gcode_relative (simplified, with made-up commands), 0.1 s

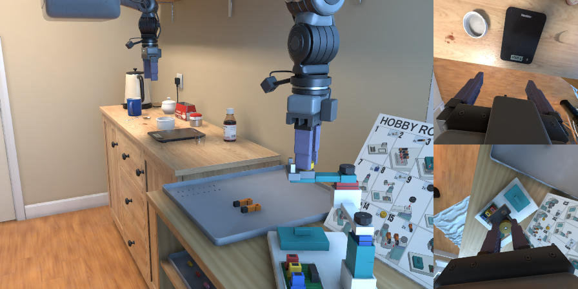R 308 -615 224, 1 0 -100, 84 55 1, 26. L 320 473 283, 0 0 -100, 0 -100 0, 94. Base. Camera -132 -1178 441, 40 88 -26, 91 -42 0

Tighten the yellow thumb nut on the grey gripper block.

T1 G91 G1 X0.0 Y0.0 Z0.0 A0.0 B0.0 C0.0 S0.0
